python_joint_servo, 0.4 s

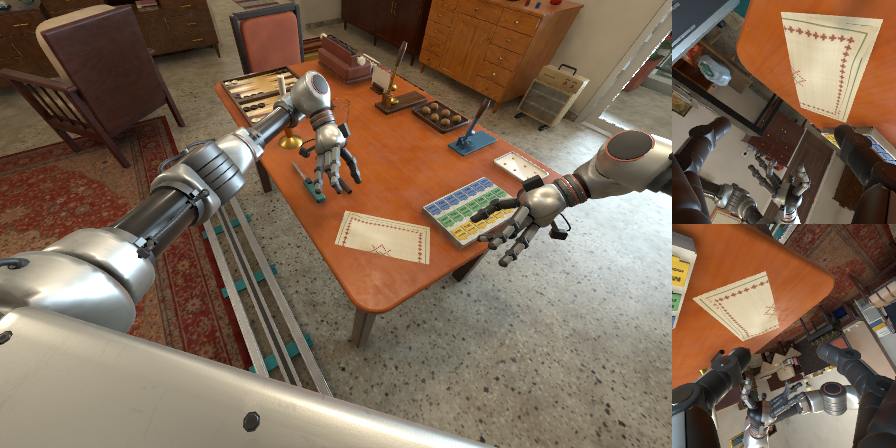R joints 84 54 -91 98 132 -66 -140, 549 -202 157, -21 72 -66, -95 0 30, 59, tips 0 -39 145, 23 102 129, 0 37 146, -23 102 129. L joints 68 15 -52 34 -85 112 13, 617 115 155, -51 -54 -67, 86 -27 -44, 93, tips 0 55 145, 23 -102 129, 0 -55 147, -23 -103 129. Torso joints 617. Base. Head 14 52. Camera 123 20 620, 60 15 -79, 25 -97 0
right.servo_j([1.471, 0.942, -1.588, 1.715, 2.309, -1.146, -2.450])
right.gripper.move(0.059)
right.move_thumb(0.000, -0.039, 0.145)
right.move_index(0.023, 0.102, 0.129)
right.move_middle(0.000, 0.037, 0.146)
right.move_ring(-0.023, 0.102, 0.129)
left.servo_j([1.188, 0.259, -0.912, 0.592, -1.477, 1.947, 0.224])
left.gripper.move(0.093)
left.move_thumb(0.000, 0.055, 0.145)
left.move_index(0.023, -0.102, 0.129)
left.move_middle(0.000, -0.055, 0.147)
left.move_ring(-0.023, -0.103, 0.129)
torso.move(0.617)
base.move(0.000, 0.000, 0.000)
head.move(0.252, 0.903)

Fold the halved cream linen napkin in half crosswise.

right.servo_j([1.423, 1.181, -1.604, 2.065, 2.090, -0.898, -2.508])
right.gripper.move(0.060)
right.move_middle(0.000, 0.038, 0.146)
left.servo_j([1.226, 0.194, -1.001, 0.607, -1.567, 1.931, -0.011])
left.gripper.move(0.126)
left.move_thumb(0.000, 0.075, 0.145)
left.move_middle(0.000, -0.074, 0.147)
left.move_ring(-0.023, -0.103, 0.130)
